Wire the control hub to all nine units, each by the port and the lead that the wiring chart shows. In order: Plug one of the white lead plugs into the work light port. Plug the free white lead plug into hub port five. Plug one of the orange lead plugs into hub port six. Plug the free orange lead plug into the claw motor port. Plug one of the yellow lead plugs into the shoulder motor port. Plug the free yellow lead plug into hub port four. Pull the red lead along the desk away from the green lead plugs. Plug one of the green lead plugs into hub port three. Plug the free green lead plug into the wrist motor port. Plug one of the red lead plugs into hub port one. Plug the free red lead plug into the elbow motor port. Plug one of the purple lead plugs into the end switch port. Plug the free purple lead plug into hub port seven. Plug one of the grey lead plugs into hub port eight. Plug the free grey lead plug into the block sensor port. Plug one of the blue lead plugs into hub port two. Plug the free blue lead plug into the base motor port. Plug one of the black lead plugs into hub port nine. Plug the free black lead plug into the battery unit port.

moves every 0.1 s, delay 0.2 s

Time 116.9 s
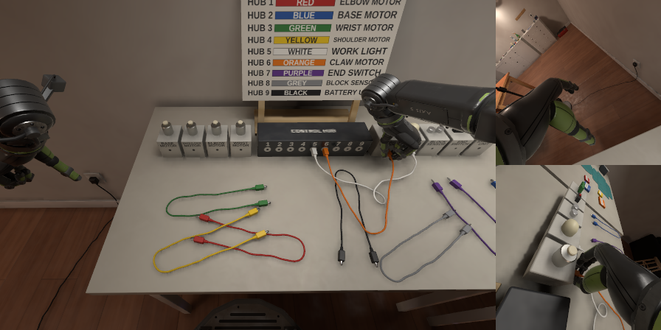C552 R604630363500600495598499480004t511536624i524556626m505556625r490542556l478542551e602554304 L395603324500600504600500500096t515512623i523394624m506394625r490460566l479461560e373538266 E500552

R498498509
hold
R497498508
hold
hold
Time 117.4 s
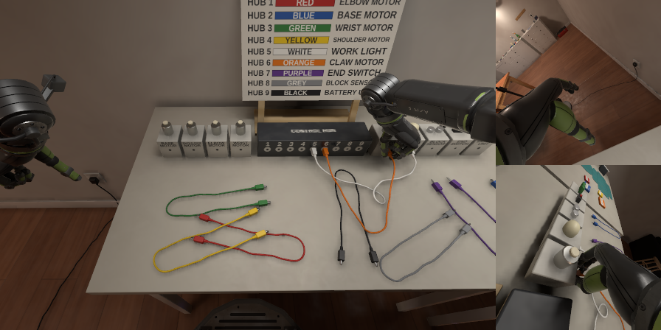C551 R604630364500600495598499479004t509537623i524556626m505556626r490542556l478542551e601555305 L395603324500600504600500500096t515512623i523394624m506394625r490460566l479461560e373538266 E500552

R497497505500500501500
R497497504498500501500
R497496503497500501500
R497496503497500501500
R497496504
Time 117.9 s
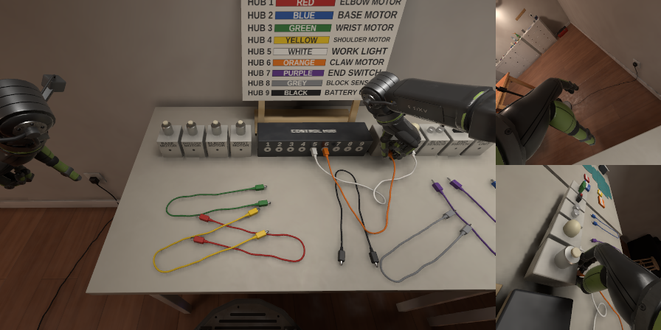C552 R604630363499600491598499478004t510537623i524556626m505557626r490542556l478542551e600555305 L395603324500600503600500500096t515512623i523394624m506394625r490460566l479461560e373538265 E500552

R497497505500500500500
R497497507
R497497508
R497497508
R497497509
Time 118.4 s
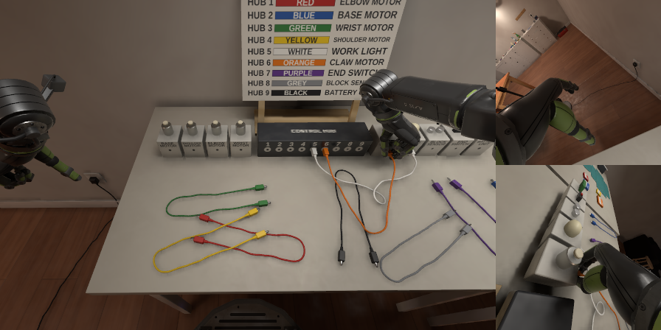C552 R604630364499599488597499477004t510538623i524556626m505557626r490542556l478542551e598556307 L395603324500600504600500500096t515512623i523394624m506394625r490460566l479461560e373538266 E500552

hold
hold
hold
R497497505503499500500
R497497502505500500500
R497498501505500500500
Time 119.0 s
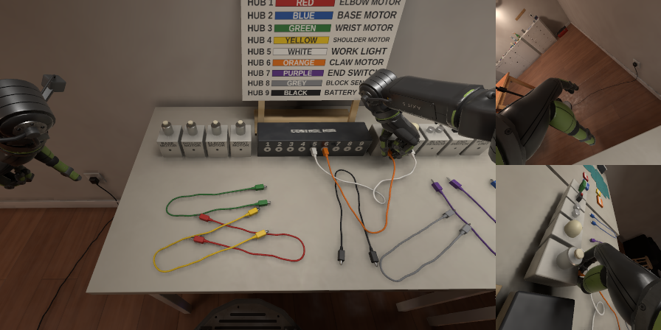C551 R604630364499599489597498477004t509538623i524557626m505557626r490542556l478542551e598556307 L395603324500600504600500500096t515512623i523394624m506394625r490460566l479461560e373538266 E500552

R497498501504500500500
R497498503
R497498505
R497498506
R498498508
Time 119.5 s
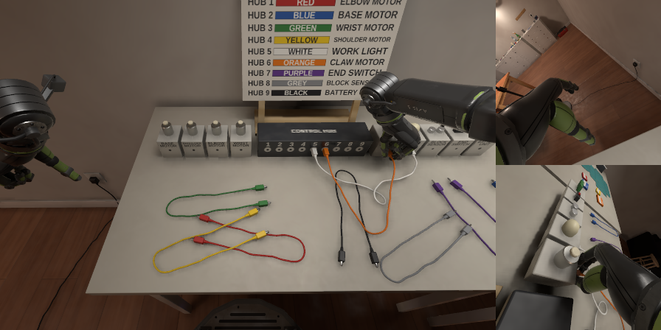C552 R604630364499600494597499476004t510538623i524557626m505557626r490542556l478542551e601555305 L395603324500600504600500500096t515512623i523394624m506394625r490460566l479461560e373538266 E500552

R498498508
R497497508
R497497508
hold
hold
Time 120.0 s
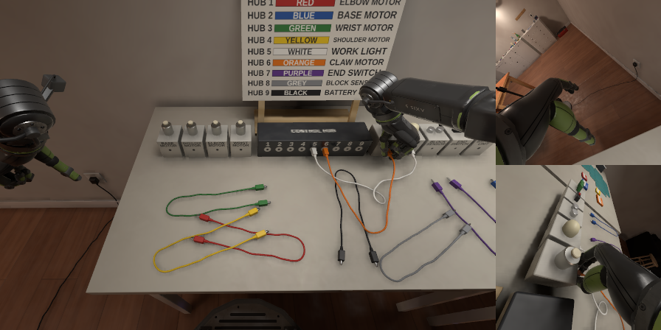C551 R604630364499600493597499476004t509538623i524557626m505557626r490542556l478542551e600555306 L395603324500600504600500500096t515512623i523394624m506394625r490460566l479461560e373538266 E500552

R497498505504499500500
R497498502505499500500
R498498501505499501500
R498499501504499501500
R497498503503499500500
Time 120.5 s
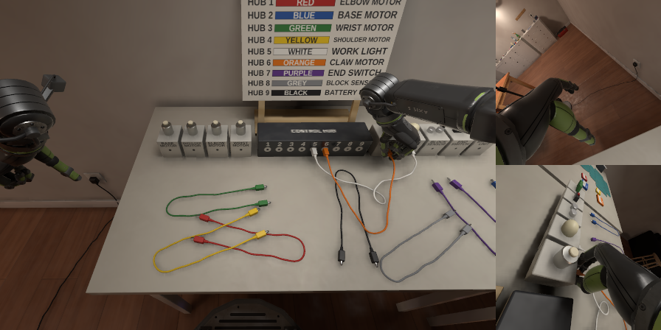C552 R604630363499600498597500476004t510538623i524557626m505557626r490542556l478542551e602555303 L395603324500600503600500500096t515512623i523394624m506394625r490460566l479461560e373538265 E500552

R497498505
R497498506
R498498507
R498498508
R497497508
